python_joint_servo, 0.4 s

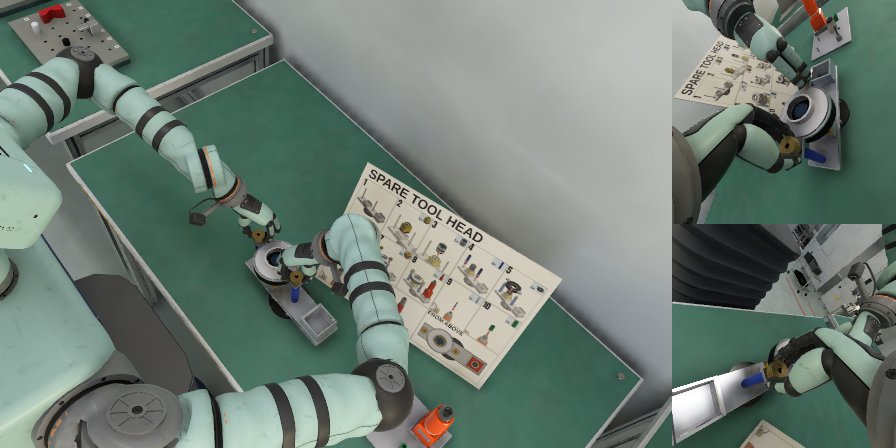R joints 69 41 -74 86 135 -78 -53, 423 -61 133, 0 -1 -100, -54 84 -1, 19, tips 12 22 105, 21 54 105, 6 54 105. L joints 65 52 -78 116 62 -57 57, 423 62 132, 0 1 -100, -67 74 1, 19, tips 12 -23 105, 21 -54 105, 5 -55 105. Torso joints 319. Base. Camera 88 -429 1080, 42 36 -83, 75 -65 10
right.servo_j([1.209, 0.719, -1.294, 1.500, 2.351, -1.369, -0.929])
right.gripper.move(0.019)
right.move_thumb(0.012, 0.022, 0.105)
right.move_index(0.021, 0.054, 0.105)
right.move_middle(0.006, 0.054, 0.105)
left.servo_j([1.138, 0.899, -1.369, 2.023, 1.079, -0.999, 0.998])
left.gripper.move(0.019)
left.move_thumb(0.012, -0.023, 0.105)
left.move_index(0.021, -0.054, 0.105)
left.move_middle(0.005, -0.055, 0.105)
torso.move(0.319)
base.move(0.000, 0.000, 0.000)

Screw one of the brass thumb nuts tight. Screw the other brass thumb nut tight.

right.servo_j([1.216, 0.907, -1.424, 1.842, 1.676, -0.768, -0.045])
right.gripper.move(0.005)
right.move_thumb(0.014, 0.035, 0.101)
right.move_index(0.019, 0.048, 0.104)
right.move_middle(0.006, 0.049, 0.103)
left.servo_j([1.246, 0.875, -1.440, 1.751, 1.968, -0.835, -0.429])
left.gripper.move(0.004)
left.move_thumb(0.014, -0.034, 0.102)
left.move_index(0.020, -0.048, 0.104)
left.move_middle(0.005, -0.050, 0.104)
torso.move(0.320)
